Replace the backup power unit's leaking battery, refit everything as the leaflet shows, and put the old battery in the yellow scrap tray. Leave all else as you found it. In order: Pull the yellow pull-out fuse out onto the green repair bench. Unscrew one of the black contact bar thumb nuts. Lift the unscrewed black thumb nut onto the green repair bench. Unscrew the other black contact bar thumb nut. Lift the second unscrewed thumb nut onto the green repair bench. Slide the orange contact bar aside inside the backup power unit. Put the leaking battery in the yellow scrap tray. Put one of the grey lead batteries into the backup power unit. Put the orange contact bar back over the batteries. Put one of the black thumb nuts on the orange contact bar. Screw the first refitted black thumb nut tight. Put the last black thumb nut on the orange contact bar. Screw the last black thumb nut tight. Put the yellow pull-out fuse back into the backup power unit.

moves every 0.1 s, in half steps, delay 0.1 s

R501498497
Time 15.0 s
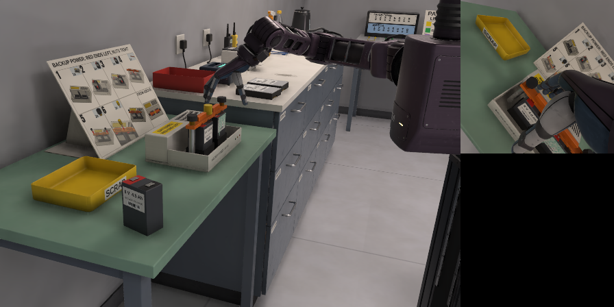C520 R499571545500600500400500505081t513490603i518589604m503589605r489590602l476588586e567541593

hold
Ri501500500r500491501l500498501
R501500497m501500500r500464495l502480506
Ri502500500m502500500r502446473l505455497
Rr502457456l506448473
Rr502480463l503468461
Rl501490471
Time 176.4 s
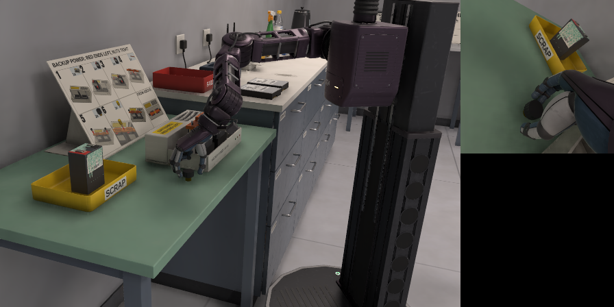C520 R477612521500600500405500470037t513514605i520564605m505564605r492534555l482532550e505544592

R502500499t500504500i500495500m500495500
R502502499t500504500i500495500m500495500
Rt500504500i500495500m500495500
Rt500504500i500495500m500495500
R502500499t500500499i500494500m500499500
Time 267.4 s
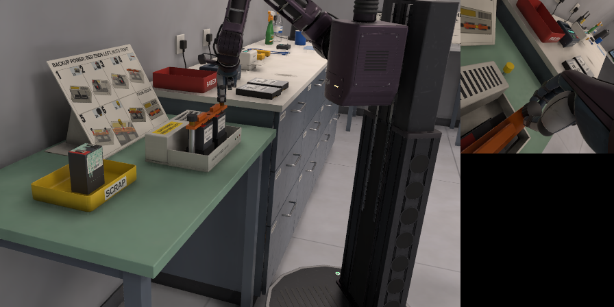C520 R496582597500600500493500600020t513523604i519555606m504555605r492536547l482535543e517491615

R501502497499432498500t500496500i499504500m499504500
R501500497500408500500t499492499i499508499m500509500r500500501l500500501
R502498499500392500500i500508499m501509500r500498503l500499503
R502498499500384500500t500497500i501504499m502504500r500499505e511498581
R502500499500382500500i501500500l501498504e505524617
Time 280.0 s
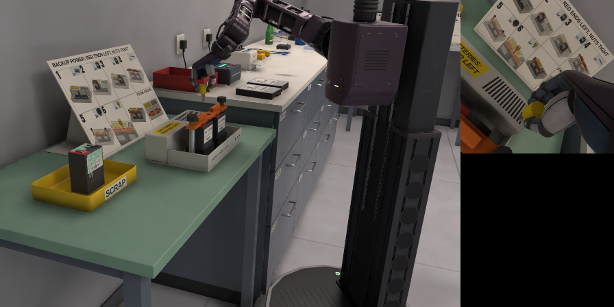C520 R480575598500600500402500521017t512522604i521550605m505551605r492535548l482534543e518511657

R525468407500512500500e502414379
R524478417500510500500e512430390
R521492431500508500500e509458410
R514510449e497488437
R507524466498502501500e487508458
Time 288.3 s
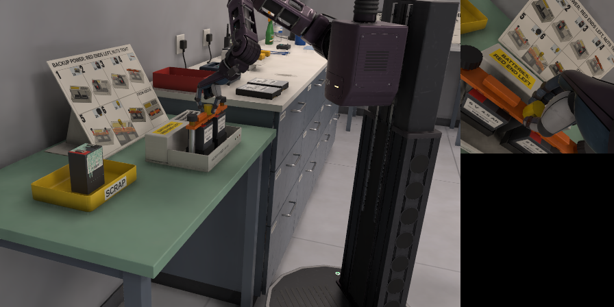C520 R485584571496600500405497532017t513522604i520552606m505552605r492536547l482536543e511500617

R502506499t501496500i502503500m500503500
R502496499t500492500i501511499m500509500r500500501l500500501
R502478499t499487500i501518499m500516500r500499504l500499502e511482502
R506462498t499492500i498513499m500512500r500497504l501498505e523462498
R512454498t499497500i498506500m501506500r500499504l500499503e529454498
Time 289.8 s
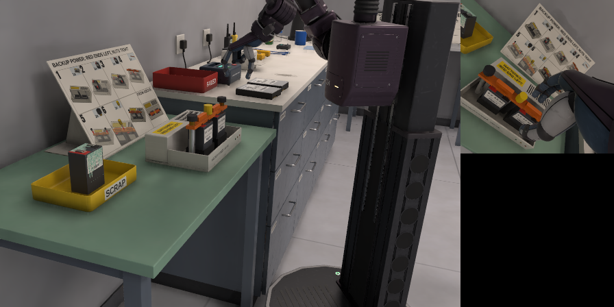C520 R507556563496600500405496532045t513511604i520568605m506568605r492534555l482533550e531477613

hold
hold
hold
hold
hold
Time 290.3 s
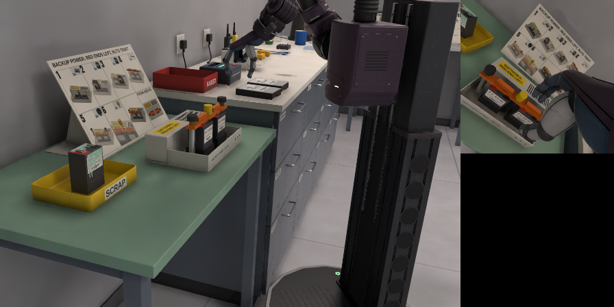C520 R507556563496600500405496532045t513511604i520568605m506568605r492533555l482533550e533475612

hold
hold
hold
hold
hold
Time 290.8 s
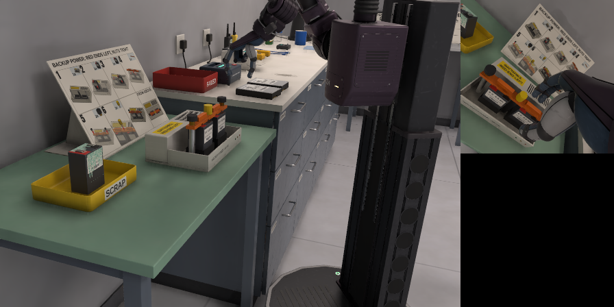C520 R507556563496600500405496532045t513511604i520568605m506568605r492533555l482533550e533475612

hold
hold
hold
hold
hold
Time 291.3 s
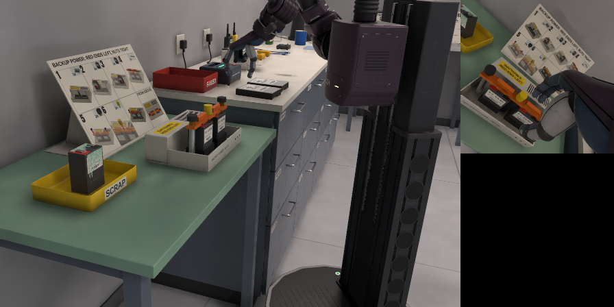C520 R507556563496600500405496532045t513511604i520568605m506568605r492533555l482533550e533475612

done
